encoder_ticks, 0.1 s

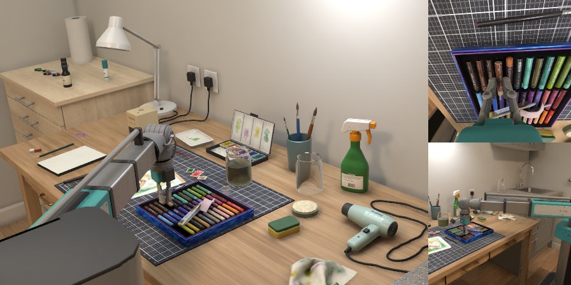R joints 52 133 124 0 -90 128, 499 -583 44, 0 0 -100, 0 -100 0, 10. Torso joints 499. Camera -814 168 826, 75 -54 -38, -61 -79 -7
2645,133,124,2048,1023,3499,10,499

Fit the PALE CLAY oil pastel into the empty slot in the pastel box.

2645,133,124,2048,1023,3499,0,494
